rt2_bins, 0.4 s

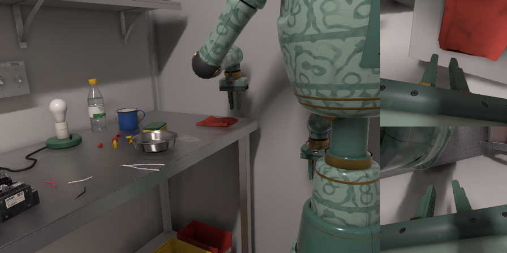R 210 -28 712, -1 0 -100, 71 71 -1, 30. L 456 208 960, 11 -8 -99, 63 78 1, 21. Camera -807 570 1212, 96 -13 -24, -15 -99 -7

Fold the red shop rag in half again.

0 128 128 128 128 128 128 185 115 133 100 157 131 129 236
